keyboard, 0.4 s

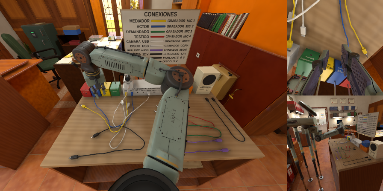R -250 380 458, -11 98 19, -87 0 -49, 28. Base. Head 0 41. Camera 505, 0 66 75, 100 0 0

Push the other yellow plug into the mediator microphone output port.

> a43 f18 s2 q10 x1
